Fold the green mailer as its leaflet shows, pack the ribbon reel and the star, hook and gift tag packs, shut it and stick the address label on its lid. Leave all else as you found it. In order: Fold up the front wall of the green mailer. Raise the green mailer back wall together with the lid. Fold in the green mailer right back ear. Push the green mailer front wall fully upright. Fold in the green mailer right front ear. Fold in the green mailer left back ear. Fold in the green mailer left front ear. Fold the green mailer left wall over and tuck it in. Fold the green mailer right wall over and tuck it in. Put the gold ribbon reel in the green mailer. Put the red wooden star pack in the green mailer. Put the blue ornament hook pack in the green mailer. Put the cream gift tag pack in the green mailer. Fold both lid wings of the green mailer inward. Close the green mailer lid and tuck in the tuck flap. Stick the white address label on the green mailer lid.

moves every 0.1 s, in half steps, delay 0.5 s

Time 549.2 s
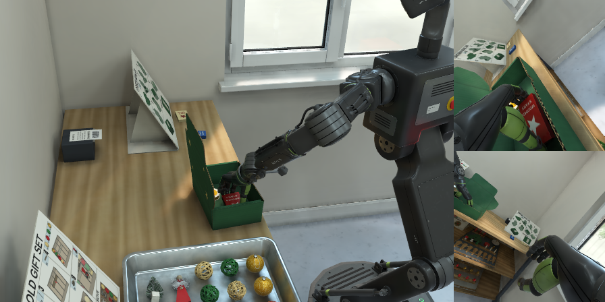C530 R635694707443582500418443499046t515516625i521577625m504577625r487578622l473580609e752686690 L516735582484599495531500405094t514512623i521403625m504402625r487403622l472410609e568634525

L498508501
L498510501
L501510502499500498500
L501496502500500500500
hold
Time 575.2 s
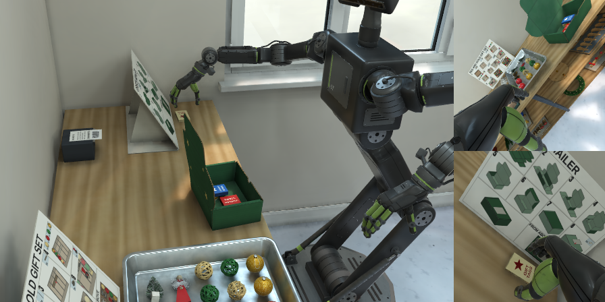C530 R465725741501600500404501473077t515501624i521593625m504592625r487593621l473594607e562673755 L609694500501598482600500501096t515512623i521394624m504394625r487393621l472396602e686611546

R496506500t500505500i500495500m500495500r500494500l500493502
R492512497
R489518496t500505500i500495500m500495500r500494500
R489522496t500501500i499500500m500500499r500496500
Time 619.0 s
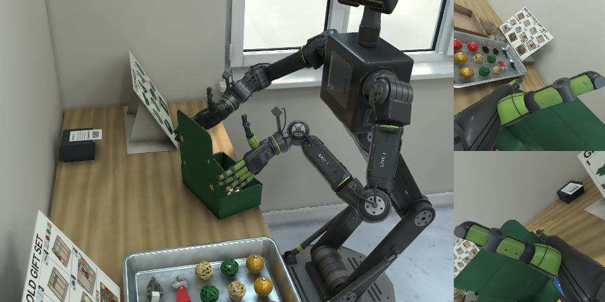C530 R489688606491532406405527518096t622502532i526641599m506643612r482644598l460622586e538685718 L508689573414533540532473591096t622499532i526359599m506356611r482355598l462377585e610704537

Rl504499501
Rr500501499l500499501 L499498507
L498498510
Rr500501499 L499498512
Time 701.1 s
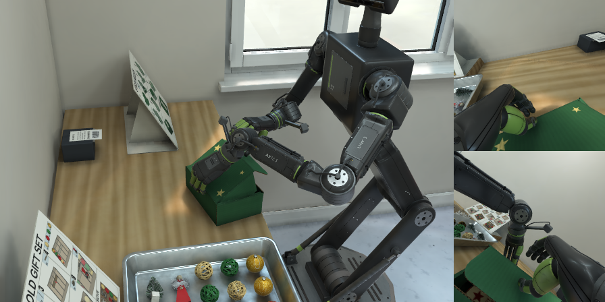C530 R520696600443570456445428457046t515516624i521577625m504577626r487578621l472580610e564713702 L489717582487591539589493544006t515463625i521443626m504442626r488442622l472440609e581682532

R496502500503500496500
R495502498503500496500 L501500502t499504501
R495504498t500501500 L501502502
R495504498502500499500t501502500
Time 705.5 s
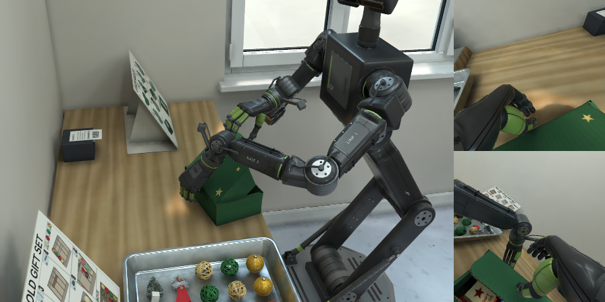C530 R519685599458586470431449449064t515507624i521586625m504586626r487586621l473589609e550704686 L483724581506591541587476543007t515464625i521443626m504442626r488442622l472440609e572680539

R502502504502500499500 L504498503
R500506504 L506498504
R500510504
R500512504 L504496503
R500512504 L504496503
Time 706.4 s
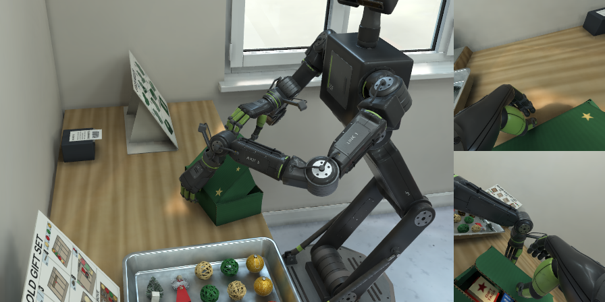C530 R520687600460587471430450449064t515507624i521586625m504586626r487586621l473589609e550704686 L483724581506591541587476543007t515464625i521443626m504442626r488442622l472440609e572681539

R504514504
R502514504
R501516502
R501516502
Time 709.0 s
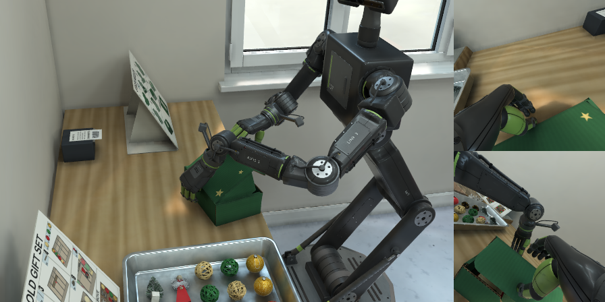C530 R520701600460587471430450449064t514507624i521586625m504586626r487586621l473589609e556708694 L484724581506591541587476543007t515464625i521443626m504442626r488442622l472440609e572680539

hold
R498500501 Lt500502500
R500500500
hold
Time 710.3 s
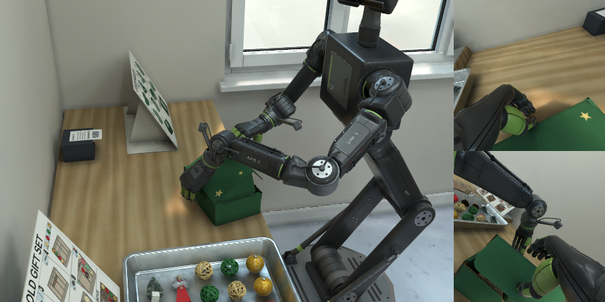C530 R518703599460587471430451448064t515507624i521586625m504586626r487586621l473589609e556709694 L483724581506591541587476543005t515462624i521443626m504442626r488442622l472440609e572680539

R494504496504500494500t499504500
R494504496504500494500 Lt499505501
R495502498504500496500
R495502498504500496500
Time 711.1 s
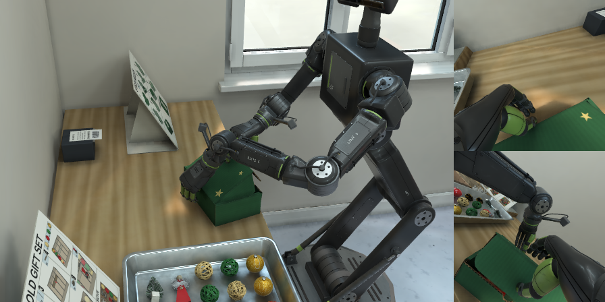C530 R516705598469592477425461446064t515507624i521586625m504586626r487586621l473589609e554707691 L483724581506591541587476543005t515463624i521443626m504442626r488442622l472440609e572680539

R496500500503500496500
R497500499
Rt499505501 Lt499506502
hold
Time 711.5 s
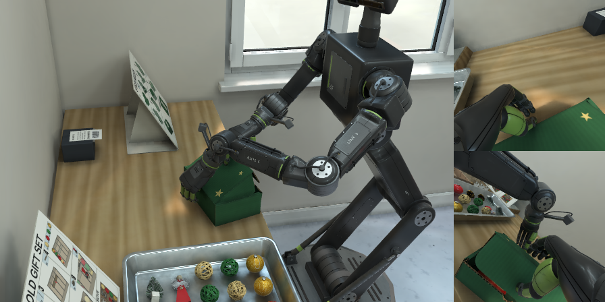C530 R515707598473594480424466445064t516507624i521586625m504586626r487586621l473589609e552706689 L483724581506591541587476543006t515463624i521443626m504442626r488442622l472440609e572680539

Lt498507502
Rt498506500
R498500501
R496500500
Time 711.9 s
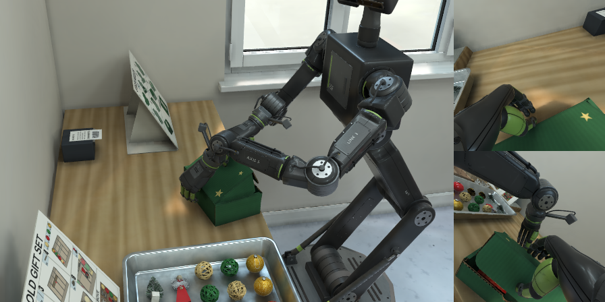C530 R514707597476595482423469444065t516506624i521586625m504586626r487586621l473589609e551705687 L483724581506591541587476543006t515463624i521443626m504442626r488442622l472440609e572680539

R495500498
R495500498 Lt499506501
Rt498506499
R497500499
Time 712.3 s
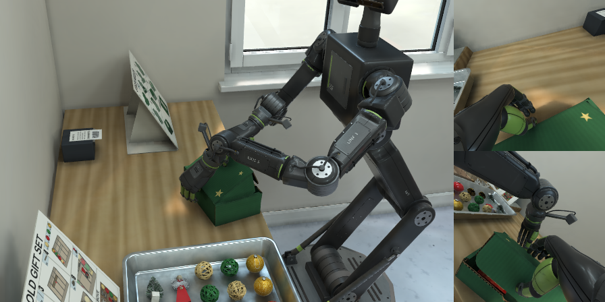C530 R514707597476595482423469444065t515507625i521586625m504586626r487586621l473589609e551705687 L483724581505591541587476543006t515464625i521443626m504442626r488442622l472440609e572680539

R497500499
R497500499t499506500
Rt499506500 Lt499507501
R498498501 Lt499507501
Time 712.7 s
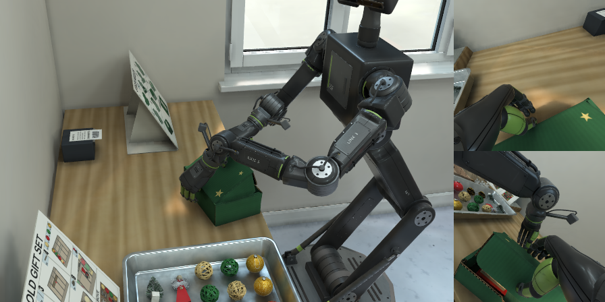C530 R513708597476595482423469444065t515507625i521586625m504586626r487586621l473589609e551705687 L483724581505591541587476543006t515464625i521443626m504442626r488442622l472440609e572680539

Lt499507500
hold
hold
R501500502
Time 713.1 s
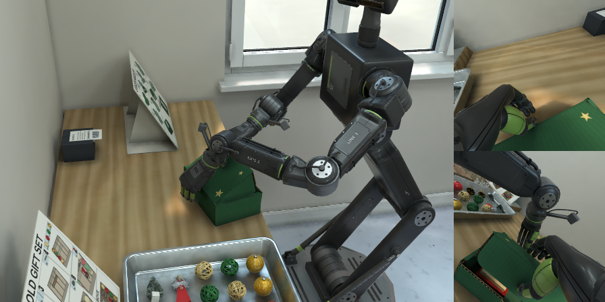C530 R513708596476595482423469444064t515507624i521586625m504586626r487586621l473589609e551705687 L483724581505591541587476543006t515464625i521443626m504442626r488442622l472440609e572680539

R501502502
R501504502t499506501 Lt499507502
R502508504
R504508503t500505501
R504508503
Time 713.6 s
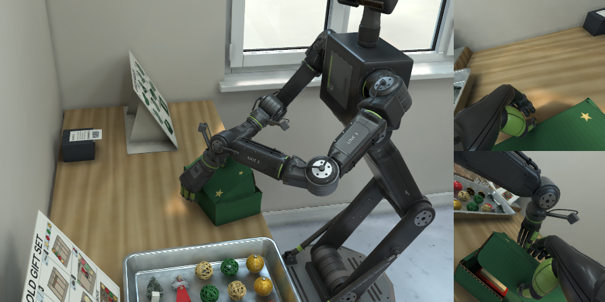C530 R513708596476595482423469444064t515507624i521586625m504586626r487586621l473589609e551705687 L483724581505591541587476543006t515464623i521443626m504442626r488442622l472440609e572680539

R504508503t500504500
R504510503
R503510501t500503500 Lt499506502
R501508502t500502500
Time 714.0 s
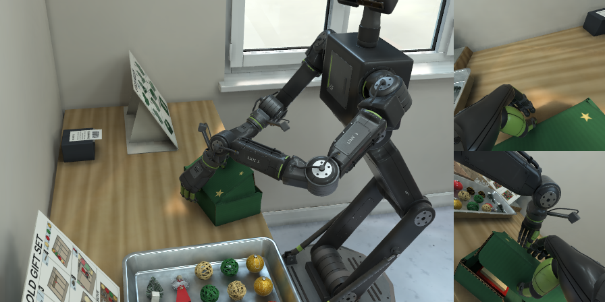C530 R513709596475595482423469444063t515508624i521586625m504586626r487586621l473589609e552705687 L483724580505591541587476543006t515464624i521443626m504442626r488442622l472440609e572680539

R501508502e497500508
R502508504
R501506502
R501506502t500503500i499499500
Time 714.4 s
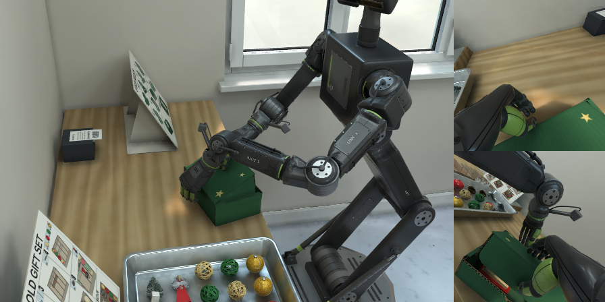C530 R514711597475595482423469444062t515509625i521586625m504586626r487586621l473589609e553706688 L483724580506591541587476543007t515464624i521443626m504442626r488442622l472440609e572680539

Rt500503499
hold
R501502502
hold
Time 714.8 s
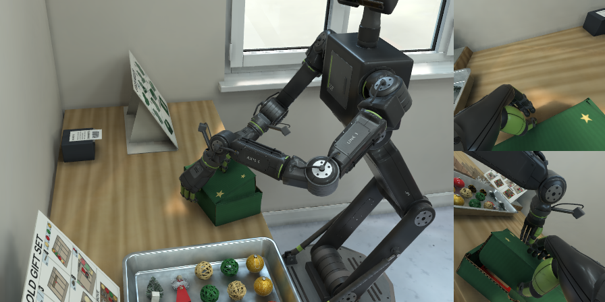C530 R514713597475595482423469444064t515508625i521587625m504586626r487586621l473589609e553706689 L483724580505591541587476543007t515464625i521443626m504442626r488442622l472440609e572680539

Rt499492500i500500501
Rt497483499i501500500 Lt499505501
Rt496479497i500500499
Rt495480495
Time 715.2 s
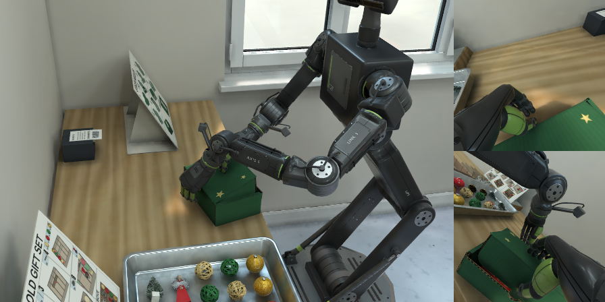C530 R514714597475595481423469444066t515506624i521587625m504586625r487586621l473589609e553707690 L483724580505591541587476543007t515464625i521443626m504442626r488442622l472440609e572680539

Rt497480491i499500500
Rt499489495 Lt500501500
Rt500494497
Rt500501501 Lt500499500
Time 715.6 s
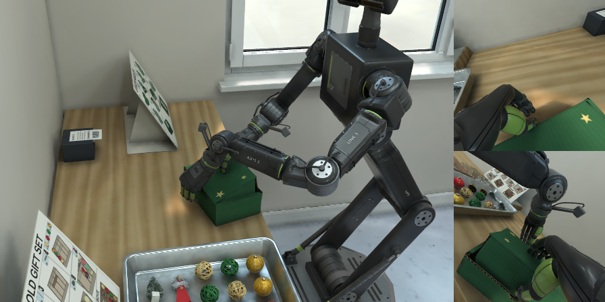C530 R514714597475595481423469444074t515498624i521587626m504586626r487586621l473589609e553707690 L483724580506591541587476543007t515465625i521443626m504442626r488442622l472440609e572680539

Rt500502501 Lt501499500
Lt501498499
Lt501498499
Lt500498500
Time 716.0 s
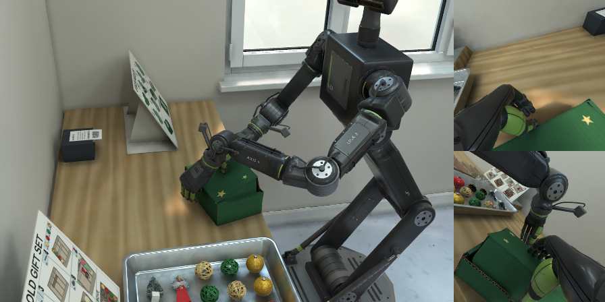C530 R514714597475595482423469444096t510475617i520587625m504586626r487586621l473589609e553707690 L484724581506591541587476543010t514467625i521443626m504442626r488442622l472440609e572681539

Lt500499500
Lt500499500
R501500502502500499500
R503500501504500496500
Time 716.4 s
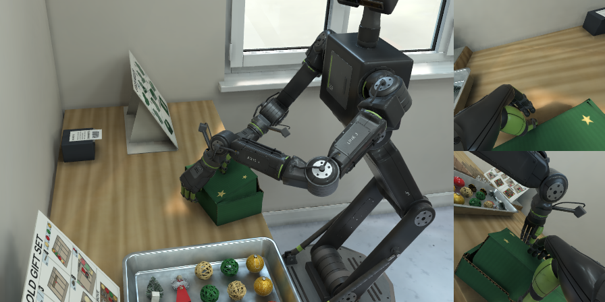C530 R514714597475595481423469444095t510477618i520587625m504586626r487586621l473589609e553707690 L484724581506591541587476543009t515466625i521443626m504442626r488442622l472440609e572681539

R503502501505500493500
R501506502505500493500
R502508504507500492500
R502510504508500489500i501500500
R502510504506500490500
R502510504506500490500
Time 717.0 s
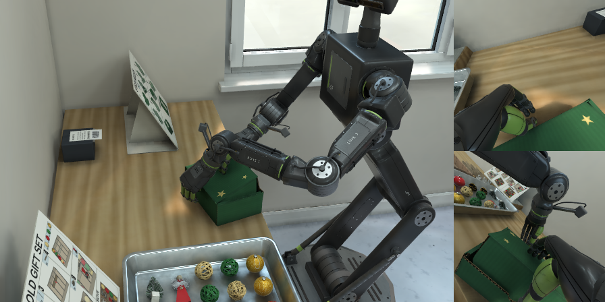C530 R514714597476596483423471444096t510476618i520587625m504587626r487586621l473589609e553706689 L484724581506591541587476543007t515464625i521443626m504442626r488442622l472440609e572681539

R499510503508500489500m500499500
R499510503509500491500
R500508504507500492500
R502508504505500493500
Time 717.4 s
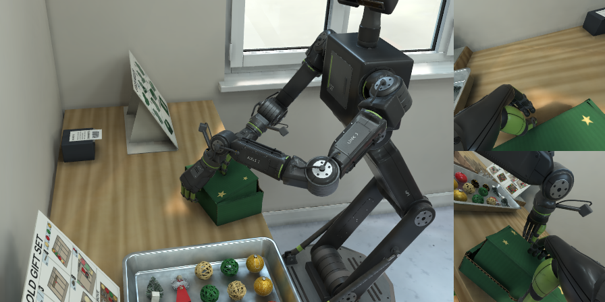C530 R514715597482597487421477443096t510476618i520587625m504587625r487586621l473589609e552705687 L484724581506591541587476543007t515464625i521443626m504442626r488442622l472440609e572681539

R502508504505500493500
R501508502504500494500
R501506502
R502506504
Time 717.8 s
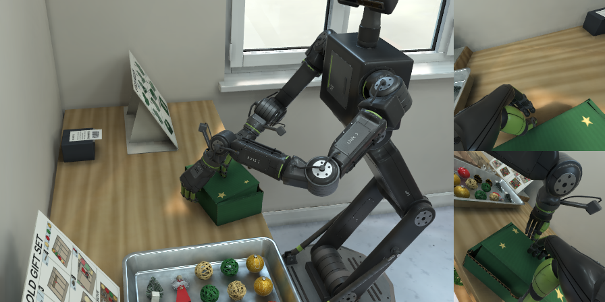C530 R514716597487599490420484442095t510476618i521587625m504586625r487586621l473589609e551704685 L484724581506591541587476543007t515464625i521443626m504442626r488442622l472440609e572681539

R502506504
R501508502
hold
R502506504
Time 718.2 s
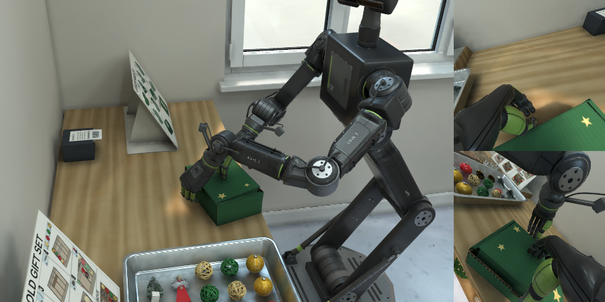C530 R514717597492599494420490441096t510476618i521587625m504586625r487586621l473589609e550704684 L484724581506591541587476543007t515464625i521443626m504442626r488442622l472440609e572681539

R502506504
hold
R502506504
R502506504
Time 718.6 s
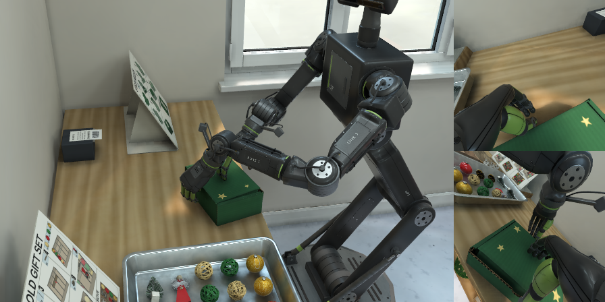C530 R514718597492599494420490441095t510476618i521587625m504586625r487586621l473589609e550704684 L484724581506591541587476543007t515464625i521443626m504442626r488442622l472440609e572681539

R502506504
R502506504
R501508502
hold
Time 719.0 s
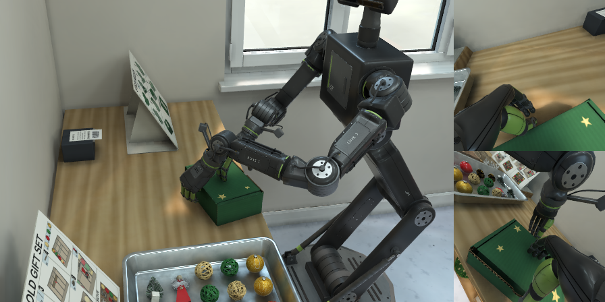C530 R514719597492600494420490441095t510476618i521587625m504586625r487586621l473589609e550704684 L484724581506591541587476543007t515464625i521443626m504442626r488442622l472440609e572681539

R501504502
Rm500501501
hold
hold
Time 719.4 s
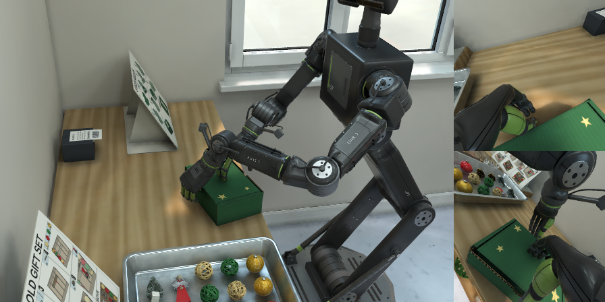C530 R514719597492599494420490441095t510476618i521587625m504586625r487586621l473589609e551704684 L484724581506591541587476543007t515464625i521443626m504442626r488442622l472440609e572681539

R502502504
R502498504
R501494502
R501490502
R502484504
R504480504t500501501
R504476504t500502501
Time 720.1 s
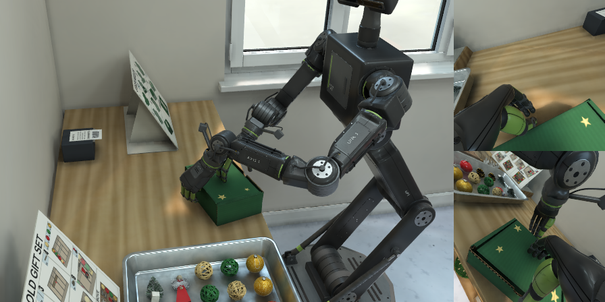C530 R514720597492599494420490441095t510476618i521587625m504586625r487586621l473589609e551704684 L484724581506591541587476543007t515464625i521443626m504442626r488442622l472440609e572681539

R504476504
R504480504
R504486504
R502492504
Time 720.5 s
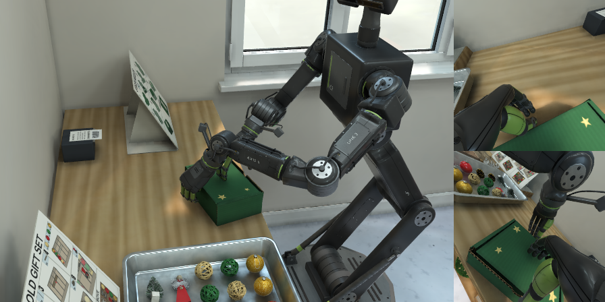C530 R514718597493600494420491441096t510476618i521587625m504587626r487586621l473589609e550704683 L483724581506591541587476543007t515464625i521443626m504442626r488442622l472440609e572681539

L502498504
hold
hold
R501492515t505513506i500494500m500494500r500494500l500495500 L496482502
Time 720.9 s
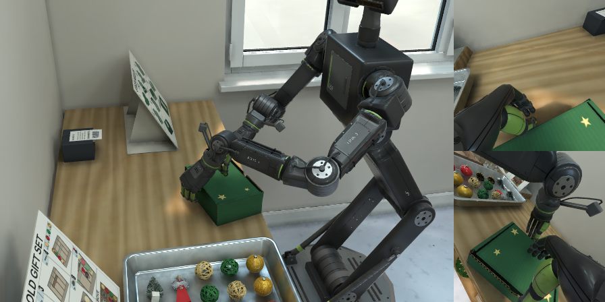C530 R515714598493600494420491441094t510478619i521587625m504587626r487586621l473589609e549703683 L484724581506591541587476543007t515464625i521443626m504442626r488442622l472440609e572681539

R500484531t505519506i500488500m500488500r500488500l500489500 L492464502
R496476549t504518505i500488500m500488500r500488500l500489500e482488540 L487444505499502503500
R493472562t501511502i500488500m500487500r500488500l500490500e469476558 L487436509497506508500
R492472569t500511500i500488500m500487500r500488500l500489500 L487436513497512517500
R495476570t500510500i500488500m500487500r500488500l500489500 L488446515496514524500
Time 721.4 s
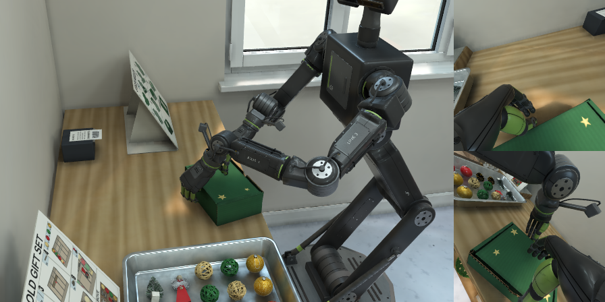C530 R515713598493600494420491441094t510478619i521587625m504587626r487586621l473589609e549703682 L484724581506591541587476543007t515464625i521443626m504442626r488442622l472440609e572681539

R497484569t500509500i500488500m500488500r500488500l500489500 L488452515497516529500
R497488569501502502500t500510500i500494500m500494500r500495500l500495500e503494563 L488460517497518529500e506494490
R495492570499502503500t500511500i500495500m500496500r500496500l500494500 L487466522496518527500
R493494571t500513500 L485470523497516529500
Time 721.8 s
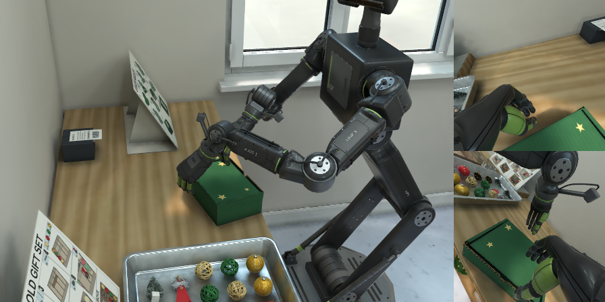C530 R514709607492600494420490441061t515498625i521574625m504573626r487573622l473577609e545700691 L481714581504592540589478541007t515464625i521443626m504442626r488442622l472440609e570677539

R493494571498502501500t500515500 L484478526497516529500
R493492571499502503500t500516500 L486484525497516529500
R491494572499502503500t500513499m500500499 L484486526497518529500
R492496569t501512497i500494498m500497498 L483488524497518529500
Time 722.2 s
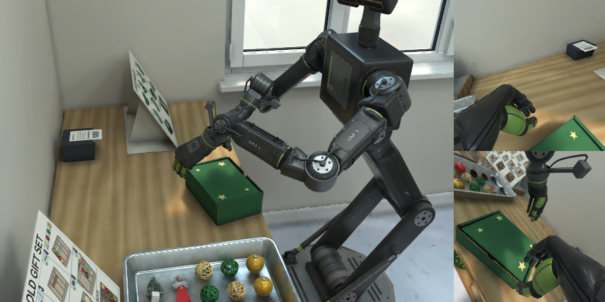C530 R513705622492599494419490442036t515509625i521560626m504559626r487560622l472564610e545699704 L477704584491592538595497530007t515464625i521443626m504442626r488442622l472440609e571675537

R493496557499502503500t500506500i500499500m500500499 L481490525497516529500
R496498540t501509497i500495498m500498499 L480490528497516529500
R499500521t502517494i499492497m500496499 L480492528497516529500
R500498504t499499501i500503501m500501501 L482492527497516529500
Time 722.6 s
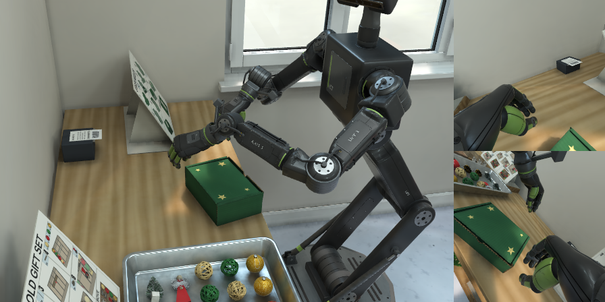C530 R511704637490599493419488443017t515526625i521558626m504557626r487558622l472560610e549697719 L473699590476590537597518518007t515464625i521443626m504442626r488442622l472440609e572677536

L482492527497518529500
Ri500504501 L480494528497518529500
L478494531497516529500
Rm500501500 L479494533497516529500
